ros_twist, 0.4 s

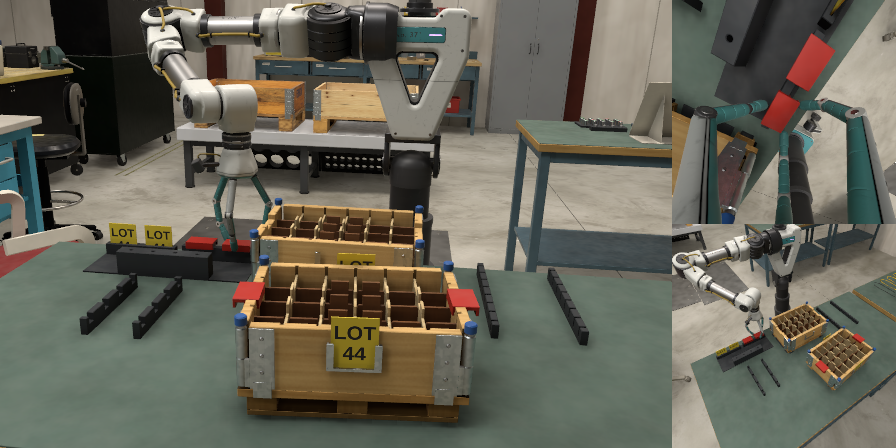R 266 -363 45, 0 0 -100, -100 -1 0, 56, tips 0 -35 199, 29 17 199, -30 17 199. Base. Camera 1520 -5 507, -94 -11 -31, -13 99 2

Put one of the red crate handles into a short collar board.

twist: {linear: {x: 0.001, y: 0.000, z: -0.001}, angular: {x: 0.00, y: 0.00, z: 0.00}}
gripper: {position: 0.045}
thumb: {thumb_x: 0.000, thumb_y: 0.020, thumb_z: -0.001}
index: {index_x: -0.015, index_y: -0.008, index_z: -0.001}
middle: {middle_x: 0.018, middle_y: -0.010, middle_z: -0.001}
cmd_vel: {linear: {x: 0.000, y: 0.000}, angular: {z: 0.000}}
